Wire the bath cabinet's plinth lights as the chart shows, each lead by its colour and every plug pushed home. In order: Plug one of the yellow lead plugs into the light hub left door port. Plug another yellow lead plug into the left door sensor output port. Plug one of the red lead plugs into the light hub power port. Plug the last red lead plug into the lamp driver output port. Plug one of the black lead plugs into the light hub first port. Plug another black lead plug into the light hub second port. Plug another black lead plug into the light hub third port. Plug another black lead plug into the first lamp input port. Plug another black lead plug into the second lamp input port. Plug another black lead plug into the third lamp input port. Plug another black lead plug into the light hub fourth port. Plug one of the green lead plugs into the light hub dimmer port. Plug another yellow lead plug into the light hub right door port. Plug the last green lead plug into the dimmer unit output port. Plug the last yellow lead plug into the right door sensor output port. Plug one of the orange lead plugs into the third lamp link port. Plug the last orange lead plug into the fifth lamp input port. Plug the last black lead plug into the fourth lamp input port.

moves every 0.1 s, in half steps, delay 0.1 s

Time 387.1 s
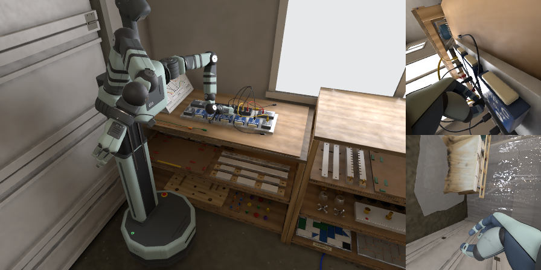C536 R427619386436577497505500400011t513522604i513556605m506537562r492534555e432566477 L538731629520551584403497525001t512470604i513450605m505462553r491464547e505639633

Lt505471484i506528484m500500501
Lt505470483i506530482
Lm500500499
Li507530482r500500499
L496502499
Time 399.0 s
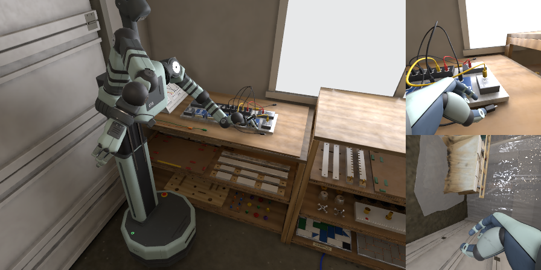C536 R427619386436577497505500400011t513522604i513556605m506537562r492534555e432567477 L577733588568573493491500400012t513478604i513443605m506463562r492466555e492689609

L524506495501474504500
L524506495501474504500
L522510495499474504500
L522514495499474504500
L520516495500478502500
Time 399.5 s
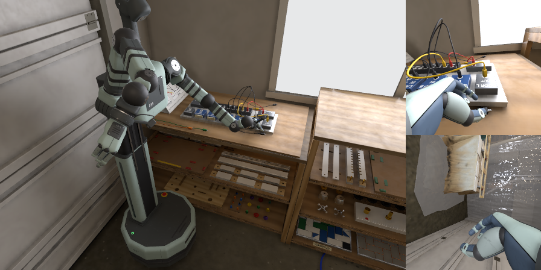C536 R427619386436577497505500400011t513522604i513556605m506537562r492534555e432567477 L584736587565575509515499401012t513478604i513443605m506463562r492466555e500687593

L514514496500482502500
L508512497500486502500
L502508498
hold
hold
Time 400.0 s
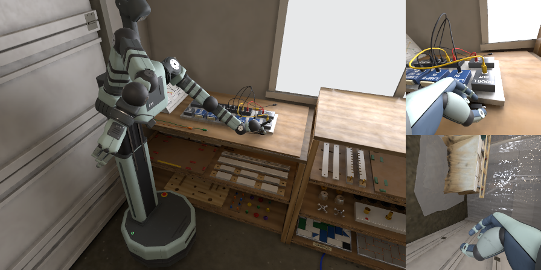C536 R427619385436577497505500400011t513522604i513556605m506537562r492534555e431567477 L587739586562576518527500404012t513478604i513443605m506463562r492466555e503685579

hold
hold
hold
L496504501
L496510501
L494512501
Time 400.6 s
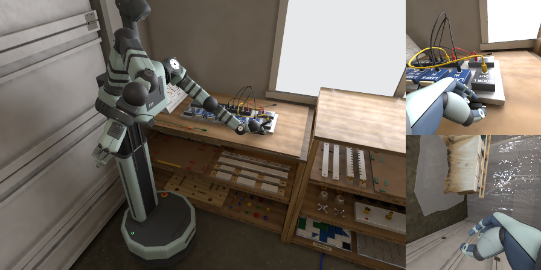C536 R427619386436577497505500400011t513522604i513556605m506537562r492534555e431567477 L587740586562576517527500404012t513478604i513443605m506463562r492466555e503685579

L494512503
L494514503
L494512503e500502500
L496506501
L496504501
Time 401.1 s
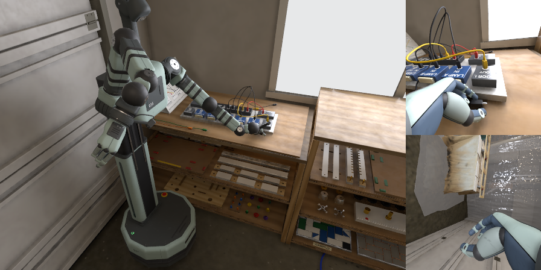C536 R426619386436577497505500400011t513522604i513556605m506537562r492534555e432567477 L586743586562576518527500404011t513478604i513444605m506463562r492466555e503685578

L495504495498500502500i499500501
L495504489
L492504483
L487506477i498502500
L484508472
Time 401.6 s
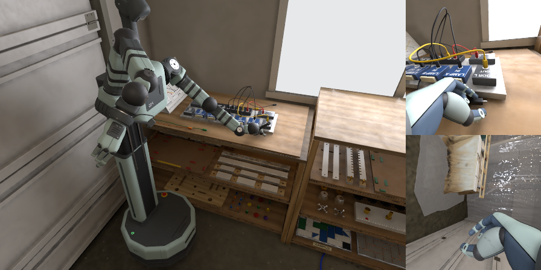C536 R426619386436577497505500400011t513522604i513556605m506537562r492534555e432567477 L586743584562576518527500404013t513478604i514441606m506463562r492466555e503685577

L486508472i498503499
L487510473
L485510474i498505498
L485510478
L486510482i498507498
